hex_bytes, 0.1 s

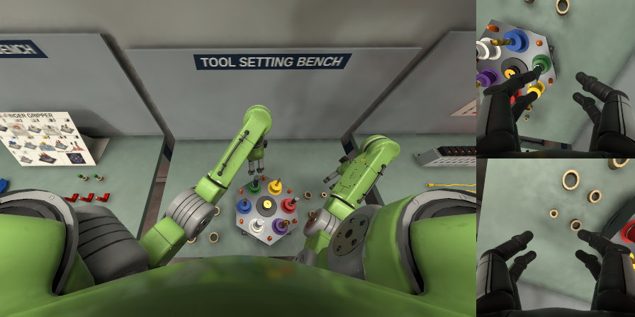R 442 672 274, 0 100 0, -87 0 -50, 67, tips 18 -41 147, 18 41 147, -18 41 147, -18 -41 147. L 55 589 318, 0 100 0, -27 0 96, 59, tips 19 38 147, 18 -37 147, -18 -38 147, -18 38 146. Base. Head 0 60. Camera 856, 0 87 50, 100 0 0

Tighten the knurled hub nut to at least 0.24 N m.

done
